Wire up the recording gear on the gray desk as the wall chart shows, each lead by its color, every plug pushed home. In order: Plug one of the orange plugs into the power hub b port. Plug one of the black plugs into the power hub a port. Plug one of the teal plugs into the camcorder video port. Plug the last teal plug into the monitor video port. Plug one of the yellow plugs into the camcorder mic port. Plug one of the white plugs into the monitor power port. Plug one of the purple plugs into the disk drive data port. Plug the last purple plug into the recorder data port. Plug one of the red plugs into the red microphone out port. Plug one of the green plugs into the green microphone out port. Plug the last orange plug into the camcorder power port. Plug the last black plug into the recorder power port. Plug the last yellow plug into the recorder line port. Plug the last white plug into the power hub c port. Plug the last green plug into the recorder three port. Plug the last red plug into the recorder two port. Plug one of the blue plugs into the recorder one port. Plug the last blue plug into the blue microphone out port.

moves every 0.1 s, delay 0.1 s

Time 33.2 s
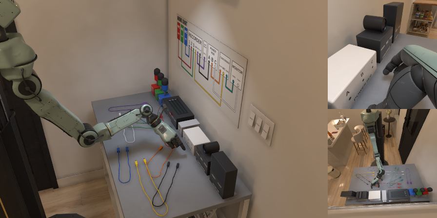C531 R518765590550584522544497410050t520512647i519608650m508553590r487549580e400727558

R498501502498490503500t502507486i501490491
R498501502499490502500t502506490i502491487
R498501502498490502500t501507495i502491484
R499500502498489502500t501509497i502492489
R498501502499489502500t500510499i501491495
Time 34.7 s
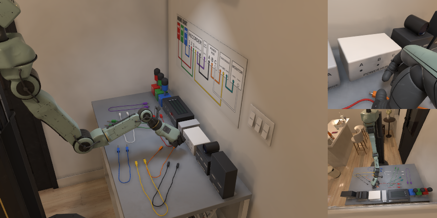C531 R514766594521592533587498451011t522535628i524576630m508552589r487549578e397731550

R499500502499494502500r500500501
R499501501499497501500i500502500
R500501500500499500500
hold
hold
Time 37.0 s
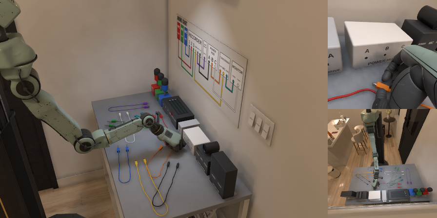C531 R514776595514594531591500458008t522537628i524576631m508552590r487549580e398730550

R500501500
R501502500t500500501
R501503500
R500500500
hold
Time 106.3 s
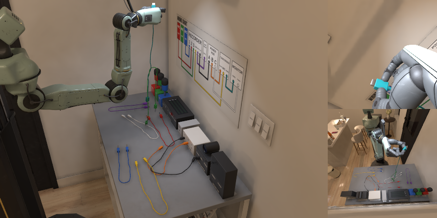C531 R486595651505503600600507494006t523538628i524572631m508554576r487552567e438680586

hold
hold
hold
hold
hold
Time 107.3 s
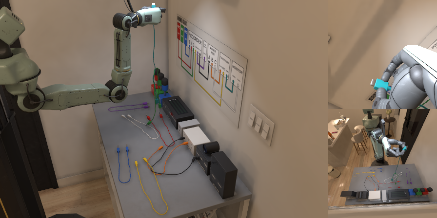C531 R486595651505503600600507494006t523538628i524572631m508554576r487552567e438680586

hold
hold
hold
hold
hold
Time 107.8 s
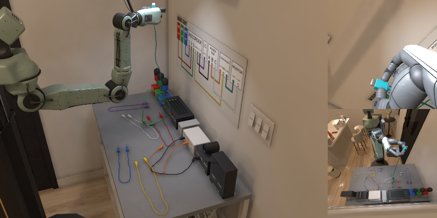C531 R486595651505503600600507494006t523538628i524572631m508554576r487552567e438680586

hold
hold
hold
hold
hold
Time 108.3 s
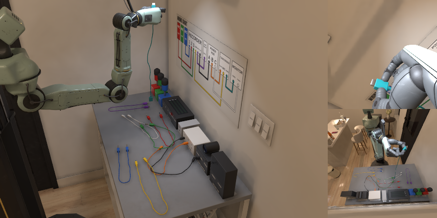C531 R486595651505503600600507494006t523538628i524572631m508554576r487552567e438680586

hold
hold
hold
hold
hold
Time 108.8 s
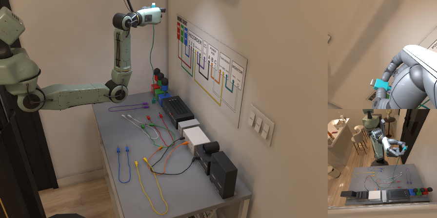C531 R486595651505503600600507494006t523538628i524572631m508554576r487552567e438680586

hold
hold
hold
hold
hold
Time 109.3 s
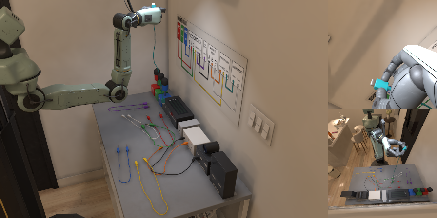C531 R486595651505503600600507494006t523538628i524572631m508554576r487552567e438680586

hold
hold
hold
hold
hold
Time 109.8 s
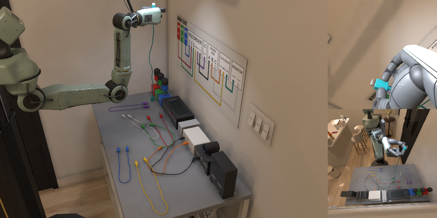C531 R486595651505503600600507494006t523538628i524572631m508554576r487552567e438680586

hold
hold
hold
hold
hold
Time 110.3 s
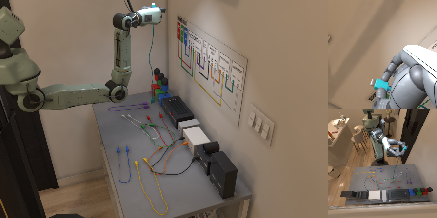C531 R486595651505503600600507494006t523538628i524572631m508554576r487552567e438680586

hold
hold
hold
hold
hold
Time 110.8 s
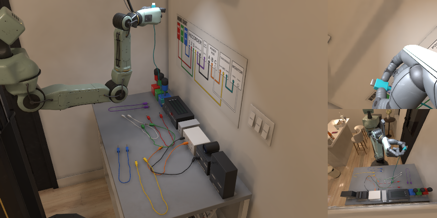C531 R486595651505503600600507494006t523538628i524572631m508554576r487552567e438680586

hold
hold
hold
hold
hold
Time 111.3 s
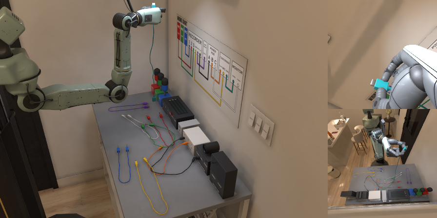C531 R486595651505503600600507494006t523538628i524572631m508554576r487552567e438680586

hold
hold
hold
hold
hold
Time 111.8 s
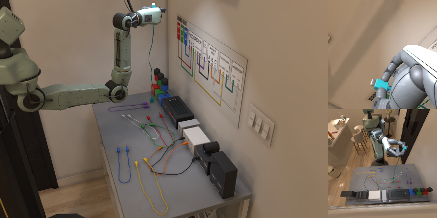C531 R486595651505503600600507494006t523538628i524572631m508554576r487552567e438680586

hold
hold
hold
hold
hold
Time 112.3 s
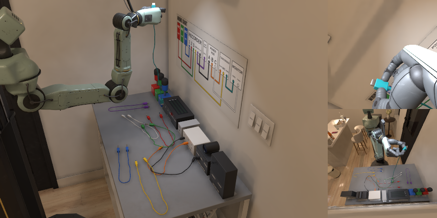C531 R486595651505503600600507494006t523538628i524572631m508554576r487552567e438680586

hold
hold
hold
hold
hold
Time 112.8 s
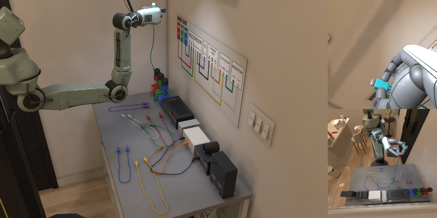C531 R486595651505503600600507494006t523538628i524572631m508554576r487552567e438680586

hold
hold
hold
hold
hold
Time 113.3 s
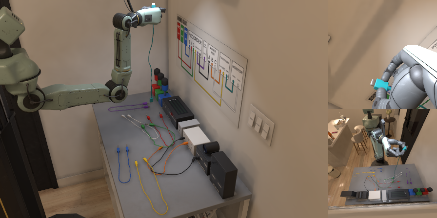C531 R486595651505503600600507494006t523538628i524572631m508554576r487552567e438680586

hold
hold
hold
hold
hold
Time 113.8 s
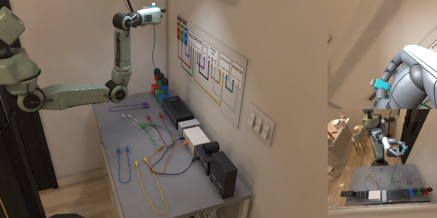C531 R486595651505503600600507494006t523538628i524572631m508554576r487552567e438680586

hold
hold
hold
hold
hold
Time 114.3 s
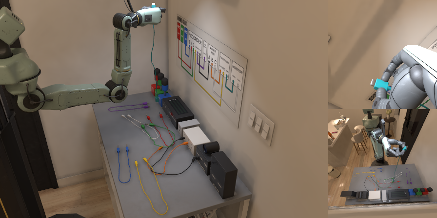C531 R486595651505503600600507494006t523538628i524572631m508554576r487552567e438680586

hold
hold
R500500500
hold
R501500499
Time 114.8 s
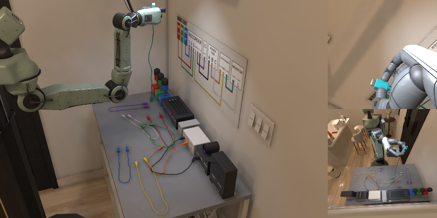C531 R486595651505503600600507494006t523538628i524572631m508554576r487552567e438680586

R501501498
R501501497500501500500
R501501495
R501501493500501500500
R502501491500502500500
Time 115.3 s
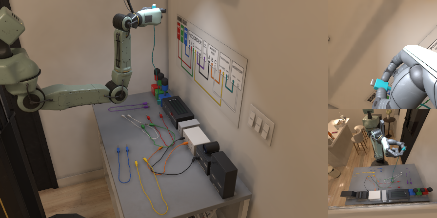C531 R487596649507503600600507493006t523538628i524572631m508554576r487552567e438681585

R503501490500502500500
R504502488500502500500
R504502485500503500500
R505502482500504500500
R505503480499504500500
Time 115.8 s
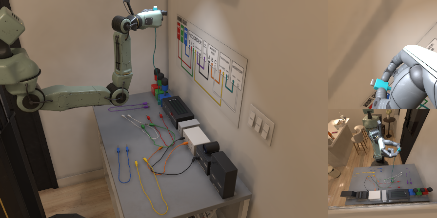C531 R489597642512503599599507488006t523538628i524572631m508554576r487552567e440682582

R506503477499504500500
R507502475500504500500
R508503472500505500500
R509505469500506500500
R509505467500506500500
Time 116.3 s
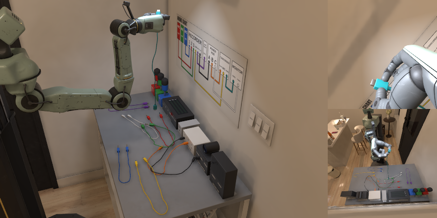C531 R493599628521503598598507479006t523538628i524572631m508554576r487552567e443684575

R509505465500506500500
R510505463500507500500
R511506461500508500500
R511507460500508501500
R512507458500508501500
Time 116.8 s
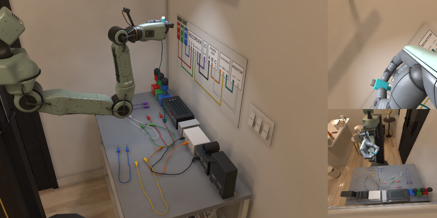C531 R499602610532503595594507468006t523538628i524572631m508554576r487552567e447688564

R513506457499508500500
R513506456499508500500t501511495
R513507455500509500500
R513507455500509500500
R513506455500509500500
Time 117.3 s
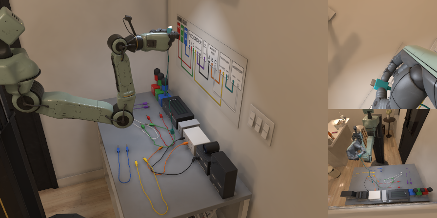C531 R507606582549504587587507451006t523538628i524573631m508554576r487552567e450692548

R513506454500509500500
R513507454500509500500
R513507456500509500500
R512506457500508500500
R512506457500508500500
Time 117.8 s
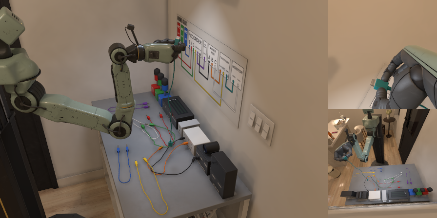C531 R514609559561504579579507439006t523538628i524573631m508554576r487552567e450695532

R511506459500508500500
R511506461500508500500
R510505463500508500500
R510504465500508500500
R509504468500507500500
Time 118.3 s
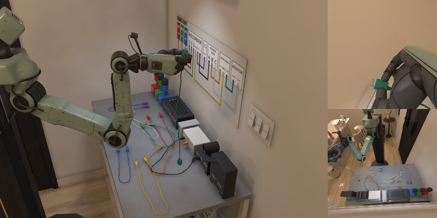C531 R521613536572504569569507428006t523538628i524573631m508554576r487552567e448698519

R508505470500506500500
R508505472500506500500
R508505474500505500500
R507504477500505500500
R506503479500505500500
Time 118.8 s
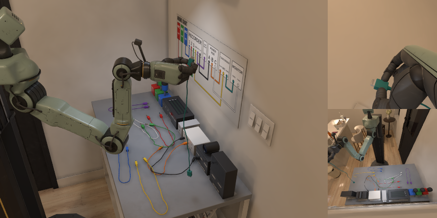C531 R526615517580504560560507420006t523538628i524573631m508554576r487552567e446700511

R505503483500504500500
R504502485500503500500
R504502487500503500500
R503502489500503500500
R503501491
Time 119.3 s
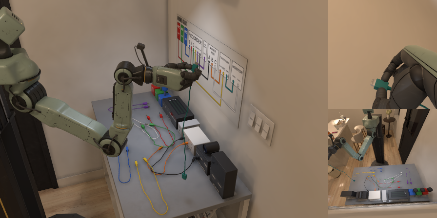C531 R529617508584504555554507416006t523538628i524573631m508554576r487552567e445701507

R502500493500501500500
R501500495500501500500
R500501496
R500500498500501500500
hold
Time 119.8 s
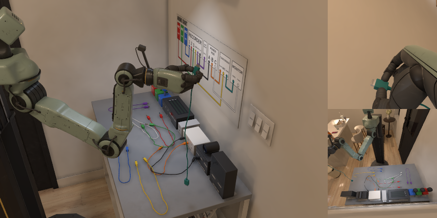C531 R530617505585504553553507415006t523538628i524573631m508554576r487552567e444701506

R501500500
hold
R500500500
hold
hold
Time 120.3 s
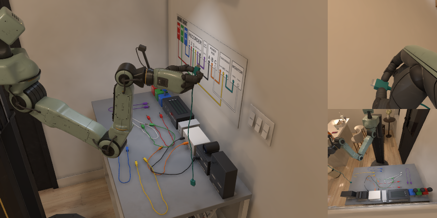C531 R530618504585504553552507415006t523538628i524573631m508554576r487552567e444701506

hold
hold
R499503500500502500500
R498508501500504499500
R498516501500508499500
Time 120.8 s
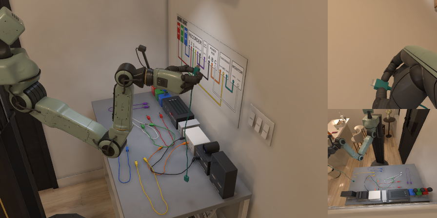C531 R530618504586504551551507414006t523538628i524573631m508554576r487552567e444701507

R497523501501511500500
R495526501501513500500
R493528500500514500500
R491528498500510500500
R488528495500505500500
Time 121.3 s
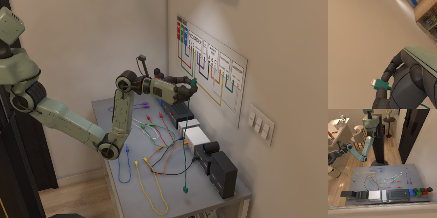C531 R528630504594503533533507406006t523538628i524573631m508554576r487552567e439713517

R485527491500502501500
R483526490
R482525490
R483524490500500501500
R483525491
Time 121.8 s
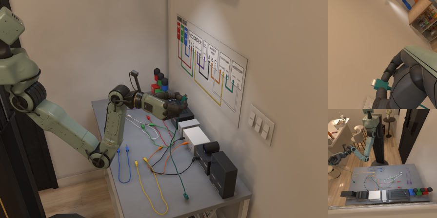C531 R519647499596504529528508404006t523538628i524572631m508554576r487552567e428727517

R482525491499500501500
R482525490
R483524491500500501500
R482525493
R482525496500499501500
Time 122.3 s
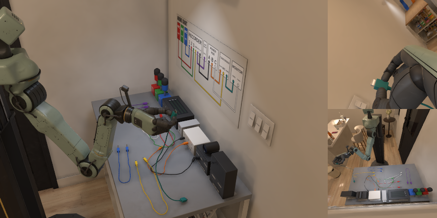C531 R509661494596506528528508404006t523538628i524572631m508554576r487552567e414738515

R483525499499498503500
R484525502498496504500
R484525504497495505500
R484525506497496505500
R485525507498496505500
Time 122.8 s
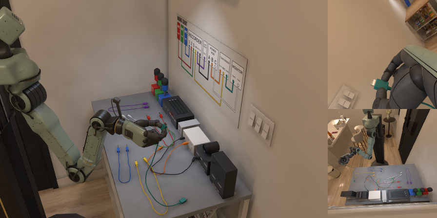C531 R499675494593513534533506406006t523538628i524572631m508554576r487552567e400747516

R485525509498495505500
R486525509498495505500
R488525510498496506500
R492525512497497506500
R495525514497498507500
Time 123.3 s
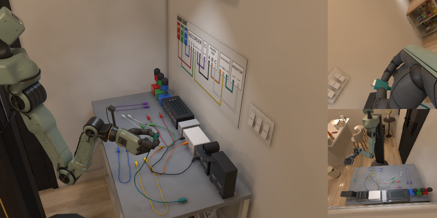C531 R492688499589523539539506408006t523538628i524572631m508554576r487552567e387752519

R499525516496499508500
R502524517496500508500
R503525518496500508500
R503525518496500508500
R504525517496500508500
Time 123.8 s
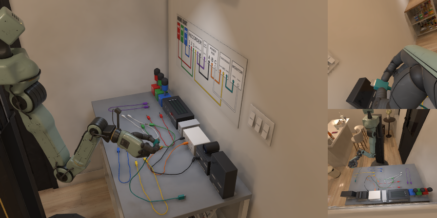C531 R491705509584539538539505408006t523538628i524572631m508554576r487552567e381755525

R505525517496500508500
R508524515496500508500
R511524514496501509500
R514524512496501510500
R517523511495501510500
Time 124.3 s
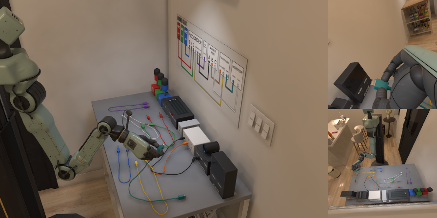C531 R496719518576555534537504407006t523538628i524572631m508554576r487552567e380755529

R518523510495502510500
R518523510496502509500
R518524510496502510500
R519524510495502510500
R518524510495502510500
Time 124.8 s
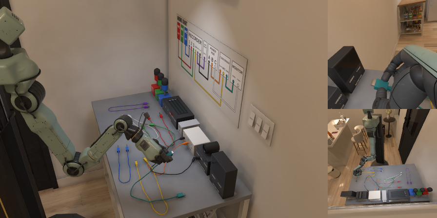C531 R505734523565571525533503406006t523538628i524572631m508554576r487552567e389752532

R518524510495502510500
R519523510495501509500
R519523510496501509500
R519523510497502509500
R520523509497502508500
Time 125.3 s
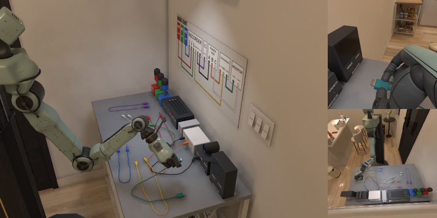C531 R516748528551584517530501405006t523538628i524572631m508554576r487552567e399748536

R521522509497502507500
R521521508497502507500
R522521508497502507500
R523521508497502507500
R524518509497502506500
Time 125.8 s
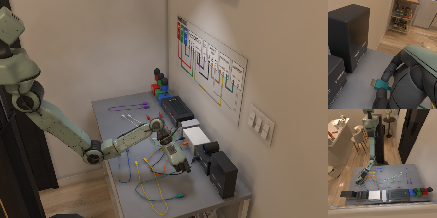C531 R527761532539592510526499404006t523538628i524572631m508554576r487552567e412741540

R524515510498501504500
R523512509499500502500
R520508507
R515504505
R510502503
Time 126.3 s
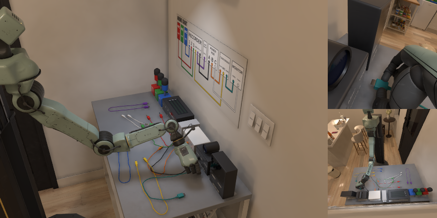C531 R540768537533594507525498403006t523538628i524572631m508554576r487552567e424730544

hold
R501500501
hold
R500500500
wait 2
R501500500501500500500
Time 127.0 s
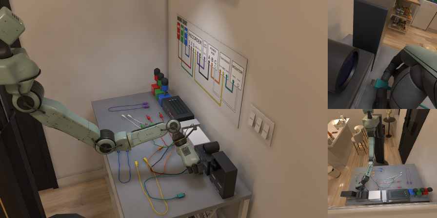C531 R541769537534594507525498403006t523538628i524572631m508554576r487552567e426728545

R502500500502500499500
R502500500502500499500
R502500500502499500500
R503500500502499500500
R502500499502500500500
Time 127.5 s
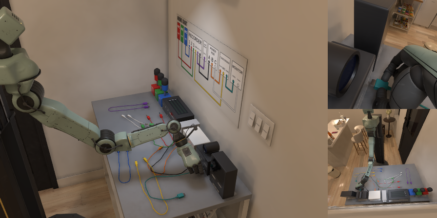C531 R542769538534593510526501403006t523538628i524572631m508554576r487552567e427728544

R501500500502500499500
R501500500
R501500500500500500500
R502499501
R502500501
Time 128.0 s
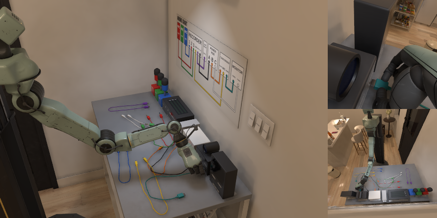C531 R543769538535593512526503403006t523538628i524572631m508554576r487552567e427728543

R502500501
R502499501
R502499501
R503500501
R503500501
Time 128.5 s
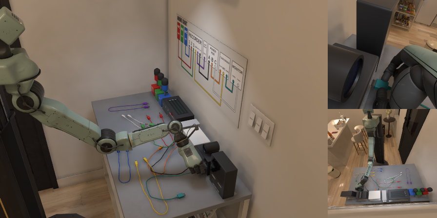C531 R544769538535593512526503403006t522538628i524572631m508554576r487552567e428727544

R503499501
hold
R504500502
R504501502
R505500502
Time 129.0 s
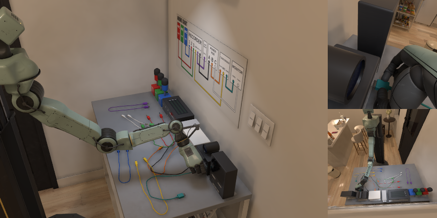C531 R545769538535593512526503403006t521539628i524573631m508554576r487552567e429726544

hold
R505501502
R505501502
R506501503
R506501503
